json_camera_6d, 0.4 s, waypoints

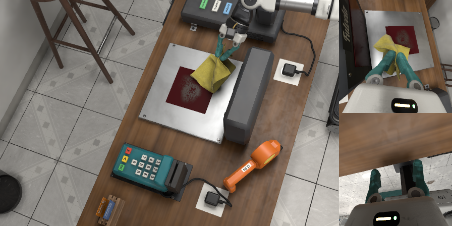R 560 -436 1384, 14 36 92, 36 -89 29, 72. L 159 -178 1260, -39 78 50, -74 -58 33, 2. Camera 1256, -14 -36 -92
{"right": {"position": [0.560, -0.436, 1.384], "rotation": [-0.924, -0.288, 0.250, 0.356, -0.887, 0.293], "gripper": 0.072}, "left": {"position": [0.159, -0.178, 1.260], "rotation": [-0.547, 0.243, -0.801, -0.742, -0.583, 0.330], "gripper": 0.002}}

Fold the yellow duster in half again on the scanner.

{"right": {"position": [0.560, -0.436, 1.384], "rotation": [-0.924, -0.288, 0.250, 0.356, -0.888, 0.293], "gripper": 0.072}, "left": {"position": [0.166, -0.183, 1.246], "rotation": [-0.747, 0.075, -0.660, -0.563, -0.598, 0.570], "gripper": 0.005}}
